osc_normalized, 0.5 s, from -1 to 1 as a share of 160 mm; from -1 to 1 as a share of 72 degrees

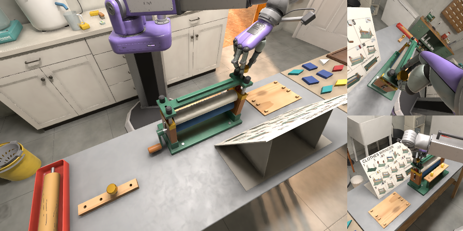R 521 473 268, 0 0 -100, 43 -90 0, 24, tips 15 27 121, 25 66 123, 6 66 123, -8 29 64, -17 31 56. Base. Camera 991 240 586, -65 -4 -76, 2 100 -7

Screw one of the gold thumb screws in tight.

[0.000, 0.000, 0.000, 0.000, 0.000, 0.000, 0.44, -0.020, -0.160, 0.057, 0.020, 0.106, 0.025, 0.005, 0.083, 0.032, 0.002, -0.003, 0.006, 0.000, 0.000, 0.000, 0.000, 0.000, 0.000]
